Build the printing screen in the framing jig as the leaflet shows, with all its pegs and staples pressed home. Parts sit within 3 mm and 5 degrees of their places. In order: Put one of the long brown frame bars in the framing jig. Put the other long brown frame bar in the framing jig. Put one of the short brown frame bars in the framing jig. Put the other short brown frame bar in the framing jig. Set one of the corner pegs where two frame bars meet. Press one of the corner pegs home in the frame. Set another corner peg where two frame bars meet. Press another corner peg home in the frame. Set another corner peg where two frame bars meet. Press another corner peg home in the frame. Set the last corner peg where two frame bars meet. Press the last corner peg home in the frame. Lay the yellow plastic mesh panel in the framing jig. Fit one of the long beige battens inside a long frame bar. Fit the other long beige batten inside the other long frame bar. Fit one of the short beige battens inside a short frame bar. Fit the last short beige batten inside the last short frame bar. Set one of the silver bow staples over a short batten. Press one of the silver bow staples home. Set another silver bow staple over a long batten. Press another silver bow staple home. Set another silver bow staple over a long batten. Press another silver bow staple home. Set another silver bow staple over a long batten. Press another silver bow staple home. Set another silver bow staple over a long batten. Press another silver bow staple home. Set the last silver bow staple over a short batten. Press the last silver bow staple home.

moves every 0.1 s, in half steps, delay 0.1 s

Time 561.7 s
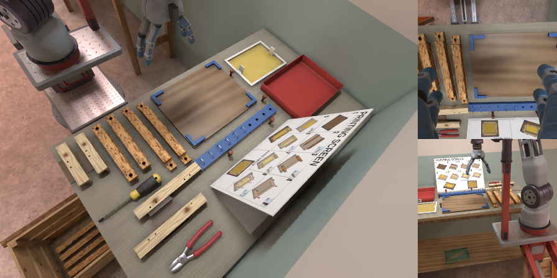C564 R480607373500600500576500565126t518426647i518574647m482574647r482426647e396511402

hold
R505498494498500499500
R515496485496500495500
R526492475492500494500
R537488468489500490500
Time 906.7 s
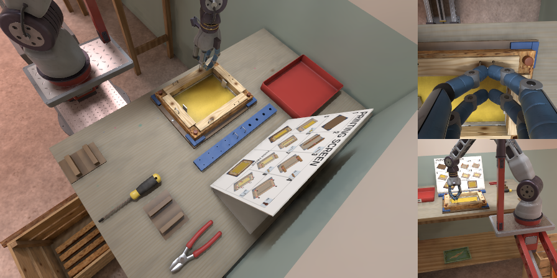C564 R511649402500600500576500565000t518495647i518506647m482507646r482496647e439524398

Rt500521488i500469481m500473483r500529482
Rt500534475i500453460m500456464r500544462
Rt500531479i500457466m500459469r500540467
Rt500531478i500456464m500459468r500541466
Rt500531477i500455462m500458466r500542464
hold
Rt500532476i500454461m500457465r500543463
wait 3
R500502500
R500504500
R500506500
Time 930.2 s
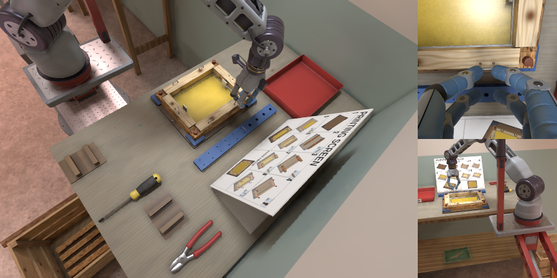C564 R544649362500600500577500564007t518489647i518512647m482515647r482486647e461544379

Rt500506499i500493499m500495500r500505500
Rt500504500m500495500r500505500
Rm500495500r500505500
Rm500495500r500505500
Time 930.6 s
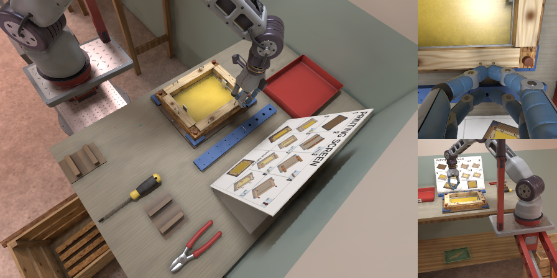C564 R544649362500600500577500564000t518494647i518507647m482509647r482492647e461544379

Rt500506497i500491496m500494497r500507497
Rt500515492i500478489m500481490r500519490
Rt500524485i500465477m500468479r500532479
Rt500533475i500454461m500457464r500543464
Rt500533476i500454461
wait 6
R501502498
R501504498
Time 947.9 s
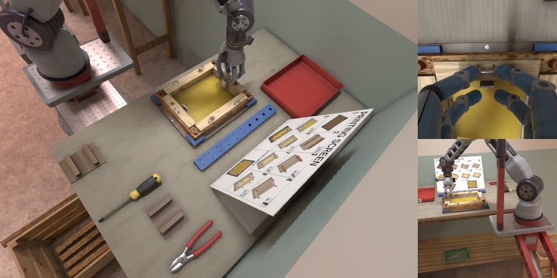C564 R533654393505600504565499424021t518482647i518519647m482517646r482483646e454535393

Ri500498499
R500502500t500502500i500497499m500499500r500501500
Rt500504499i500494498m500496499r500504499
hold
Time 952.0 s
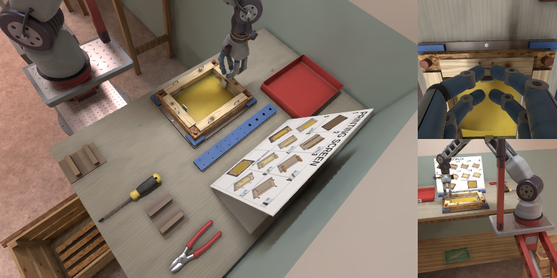C564 R534649393500600500564500424003t518491647i518510647m482507647r482491647e454535394

Rt500505500i500495500r500505500
Rt500503499i500495498m500494497r500506497
Rt500514493i500479489m500478488r500522488
Rt500525484i500464475m500463474r500537474
Rt500532476i500456463m500455461r500545462
Ri500457464m500456462r500545462
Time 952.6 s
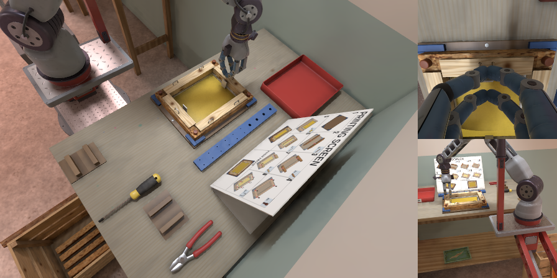C564 R534649393500600500564500424000t518497645i518506646m482504646r482495646e454535394

hold
Rt500530478r500544463
R500502500
R500504500
R500506500
R500506500
hold
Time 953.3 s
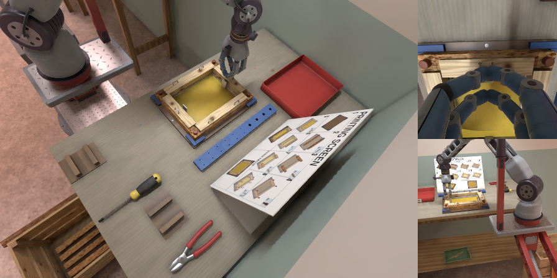C564 R534649393500600500564500424000t518497645i518506646m482504646r482495646e454536394

R500504500
R499506502
R497506501
R497506501
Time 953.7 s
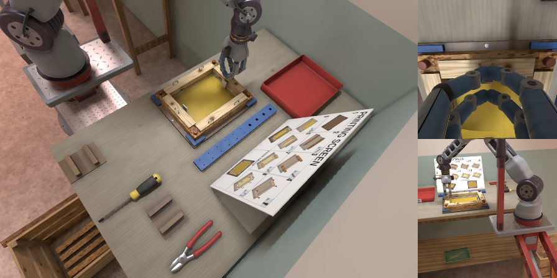C564 R534650393501600500564500424000t518497645i518506646m482504646r482495646e455536394

R500506500
R500508500
R498508499
R498510499
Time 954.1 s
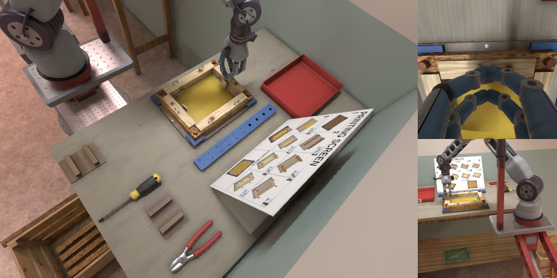C564 R534651393501600500564500424000t518497645i518506645m482504646r482495646e455536394

R498508499
R498508499
R498508499
hold
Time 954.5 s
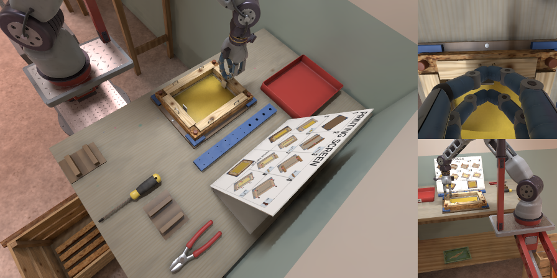C564 R534651393501600500564500424000t518497645i518506645m482504646r482495646e455536394

hold
hold
R500506500
R500510500
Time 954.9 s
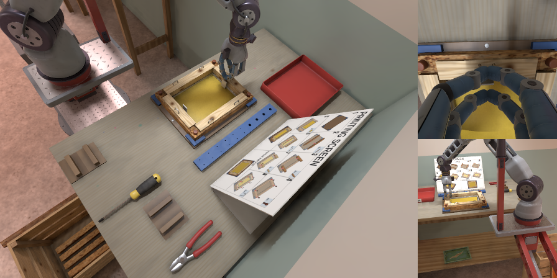C564 R534652393501600500564500424000t518497645i518506645m482504646r482495646e455536394

R500512500
R498512499
R500514500
R499516502
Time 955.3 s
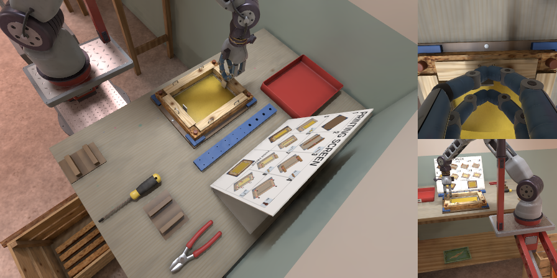C564 R534652393501600500564499424000t518497645i518506645m482504646r482495646e455537394

R499518502
R500518500
R500520500
R497520501
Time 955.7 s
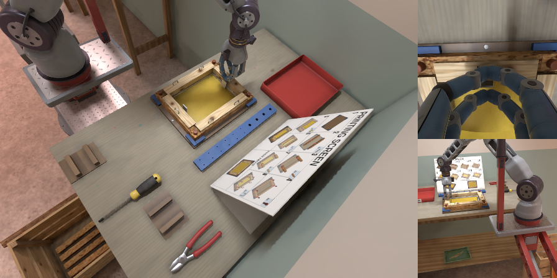C564 R534653393501600500564499423000t518497645i518506645m482504646r482495646e456537394

R496520503
R499520502
R499522502
R500524500i500457465
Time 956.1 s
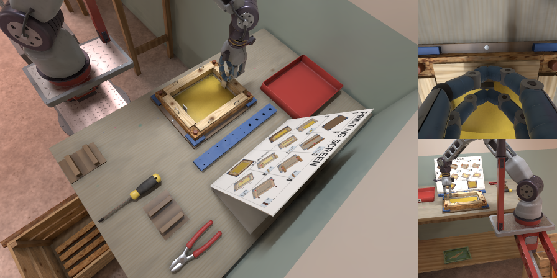C564 R534654393502600501564499424000t518497645i518506645m482504646r482495646e456537394

R500526500
R500528500
hold
hold
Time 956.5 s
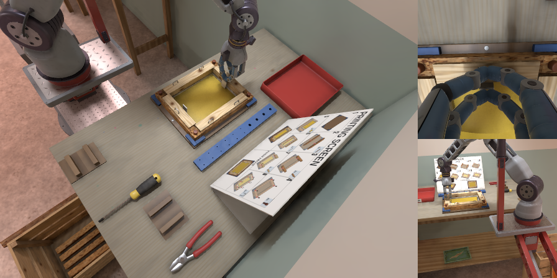C564 R534654393502600501565499424000t518497645i518505645m482504646r482495646e456537394

hold
R498518499
R498508499
R497500501
R498494504
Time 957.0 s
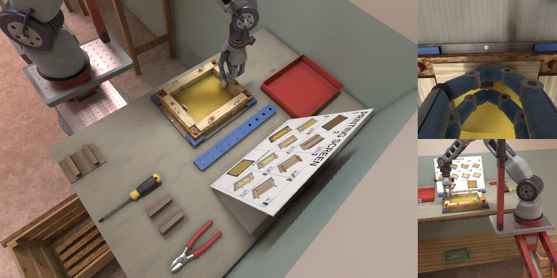C564 R534654393501600501564500424000t518497645i518505645m482504646r482495646e456537394

R499486502
R500480500
hold
R500496500
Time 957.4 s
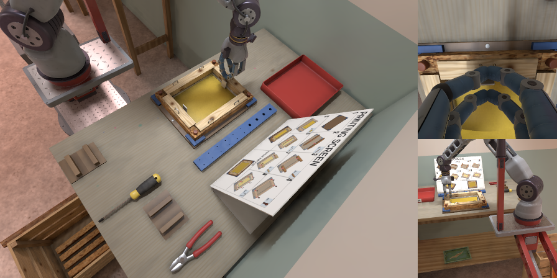C564 R534651394501600500564500424000t518497645i518506645m482504646r482495646e455536394

hold
hold
R498488499t500524486i500463474m500462472r500538472
R498476499t500489506i500498501m500498500r500502500
R498468499t500446507i500550507m500551506r500450506
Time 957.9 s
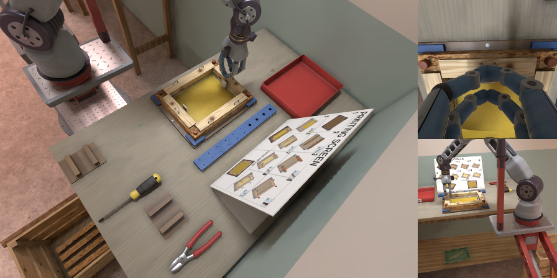C564 R534648393500600500564500424000t518494647i518505646m482505647r482495647e454535394

R498468499t500438502i500568501m500568500r500434500
R496468498t500450495i500560496m500560496r500440496
R497470496t500475493i500530493r500469493
R497470496
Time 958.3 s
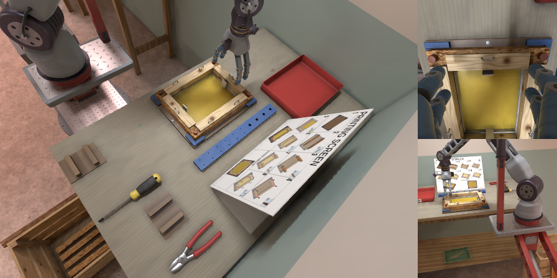C564 R533642393501600500564500424125t518429648i518570648m482570648r482429648e451532394

R496472498
R496472498
R499472497t500501500
R499470497t500501500
